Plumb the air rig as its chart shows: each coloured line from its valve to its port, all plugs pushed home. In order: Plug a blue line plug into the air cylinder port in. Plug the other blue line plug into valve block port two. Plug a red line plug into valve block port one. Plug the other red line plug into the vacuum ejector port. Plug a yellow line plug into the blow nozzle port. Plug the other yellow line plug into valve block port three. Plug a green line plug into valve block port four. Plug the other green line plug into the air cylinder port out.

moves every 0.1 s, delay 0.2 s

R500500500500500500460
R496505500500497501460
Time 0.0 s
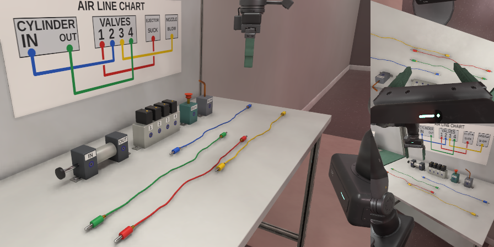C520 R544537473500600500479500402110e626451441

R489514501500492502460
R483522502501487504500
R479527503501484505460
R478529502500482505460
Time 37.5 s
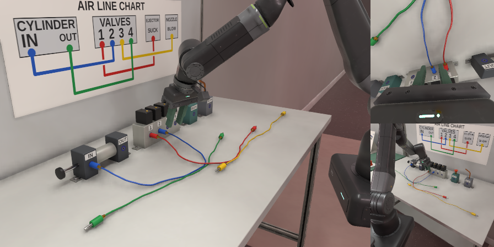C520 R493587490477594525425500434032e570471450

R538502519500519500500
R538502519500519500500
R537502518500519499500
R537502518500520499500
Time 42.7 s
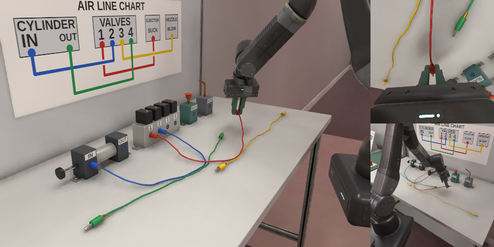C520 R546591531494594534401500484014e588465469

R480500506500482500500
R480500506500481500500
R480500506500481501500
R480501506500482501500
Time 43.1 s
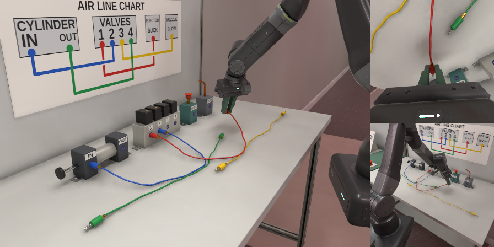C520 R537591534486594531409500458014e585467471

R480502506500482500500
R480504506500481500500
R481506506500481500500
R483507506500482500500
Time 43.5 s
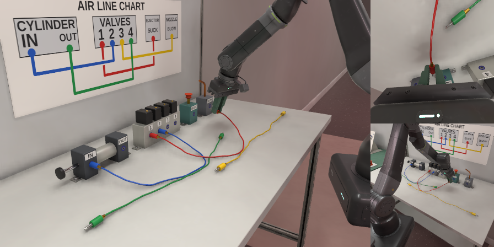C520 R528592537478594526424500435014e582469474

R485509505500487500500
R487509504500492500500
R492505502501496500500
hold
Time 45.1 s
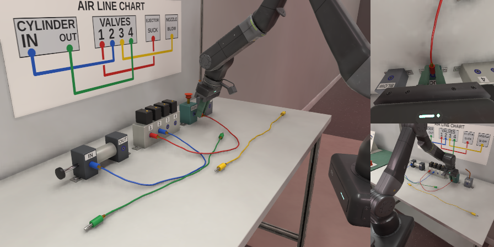C520 R514597543472594518445500416014e574478481

R493498505
R492498505
R491498506501500502500
R493498504
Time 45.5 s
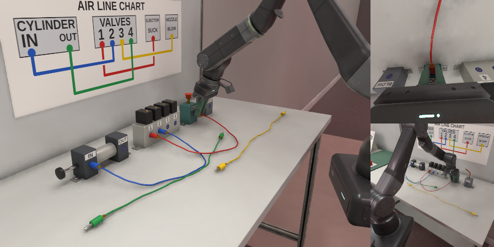C520 R513597544473595518445500416014e573479482

hold
R497498502
R499498500
R501498499
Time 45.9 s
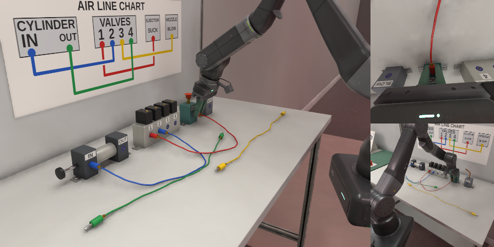C520 R512597544473595518445500416014e573480482

R502498498
R503498498
hold
hold
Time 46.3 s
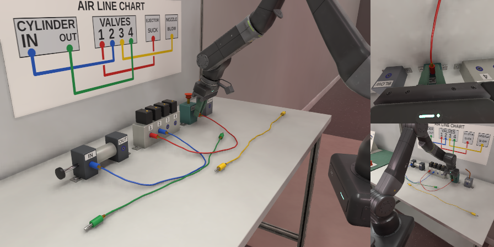C520 R512597544472594519445500416014e573479482

R502498499500500500518
R501498499
hold
hold
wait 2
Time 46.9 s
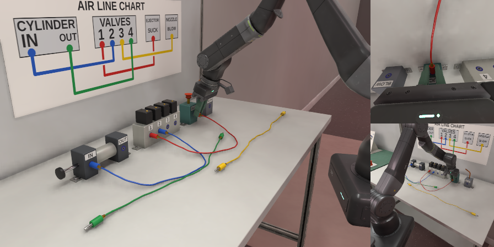C520 R512597544471594519445500416017e573479482

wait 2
R506490496
R513481494500501500500
R522477494500507500500
R528479497500514500500
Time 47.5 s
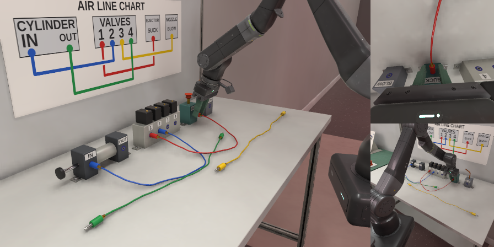C520 R513596544472594519445500416032e574478481

R533484501500518500500
R535491506500519500500
R536497510500518500500
R536500512500518500500
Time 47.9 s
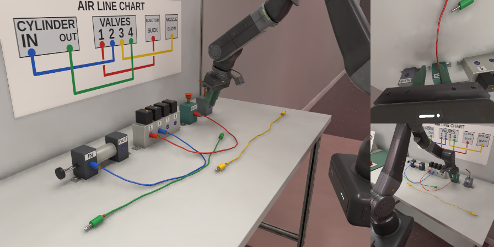C520 R524587543475594523432500427032e583470477

R536502512500518500500
R536502511500518499500
R537502512500518499500
R536502512501518500500
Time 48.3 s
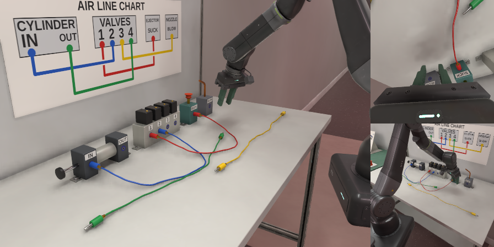C520 R539587548482594529415499448032e588468477

R536502512501518500500
R536501512500518500500
R536502512500518500500
R536502512500518500500
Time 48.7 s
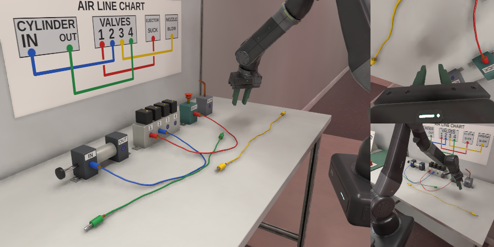C520 R555589553490594533404500473032e593467480

R536502512500518499500
R536501512501518499500
R535502512501518500500
R536502511500518500500
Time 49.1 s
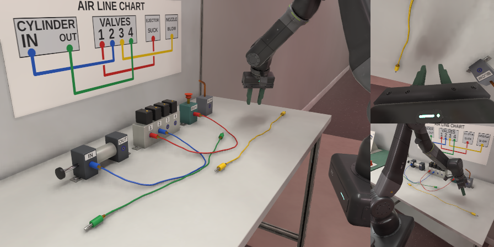C520 R570590559500594534400500500032e597467483

R536503511500518500500
R535503512500518500500
R535506511500518499500
R534508510500517499500
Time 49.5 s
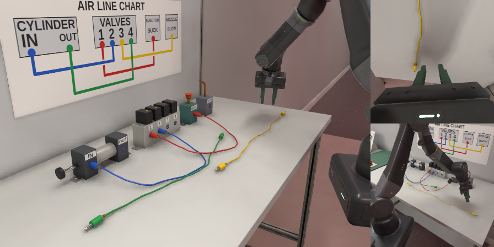C520 R585591564508594533403500526032e601467488

R528509508501514500500
R522509506501509500500
R513505503
R504501500500501500500
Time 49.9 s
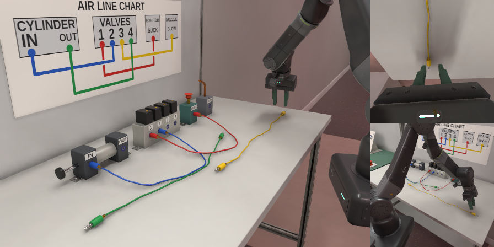C520 R599594569516594530413500549032e604470494

hold
R500499499
R500500500
R500506501500502500500
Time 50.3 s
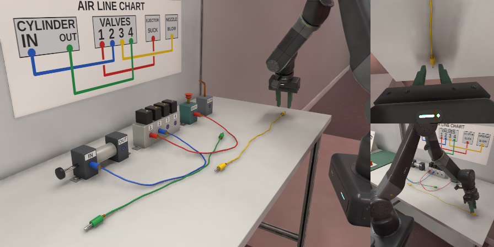C520 R602596570518594529415500552032e605470496

R500513502500503500500
R500516501
R500515500500502500500
R500512499
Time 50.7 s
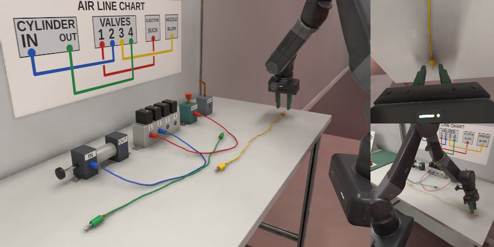C520 R602599571518594528416500554032e604472498

R500508500
R501504499
hold
hold
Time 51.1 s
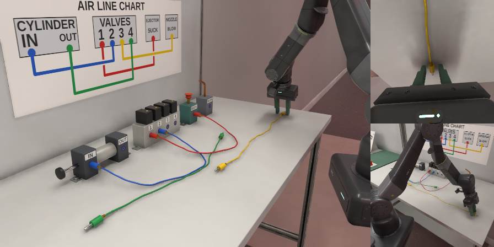C520 R602604571519594528417500556032e602475501

R500499499501500500468
hold
hold
hold
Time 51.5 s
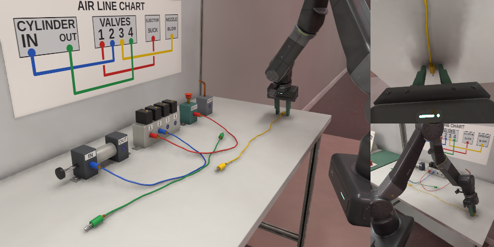C520 R602605571519594528417500556032e602476502

hold
hold
hold
hold
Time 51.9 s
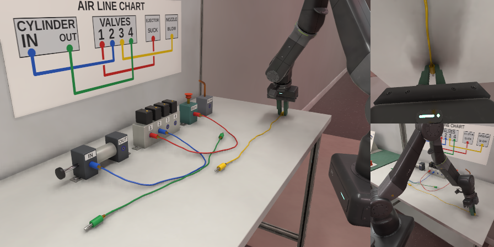C520 R602605571519594529417500556013e602476502

R497490499500497500500
R495481499500493500500
R492475498500488500500
R490474498500484500500
R485476498500482500500
R480480498500482500500
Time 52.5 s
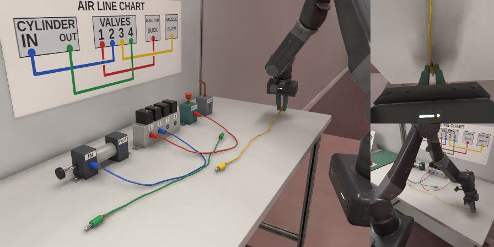C520 R600598571516594530412500547013e604472497

R475486497500482500500
R473491497500482500500
R472496497500482500500
R472499497500483500500
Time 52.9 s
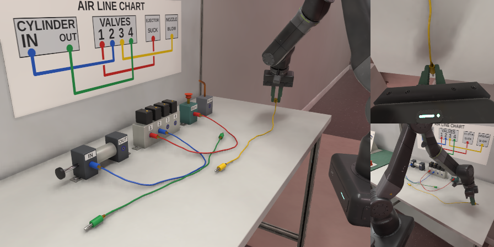C520 R592590570507594534402500522013e604468490

R472501496500483500500
R472501496500482500500
R471500497500482501500
R471500497500482501500
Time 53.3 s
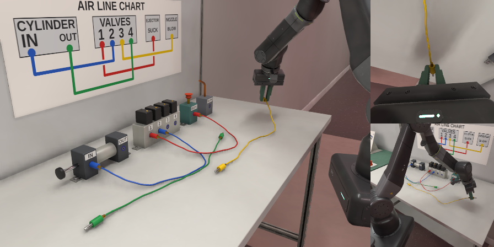C520 R580589569499594534400500496013e601468489

R472501496500482500500
R472500496500482500500
R472500497500482500500
R471500497500482500500
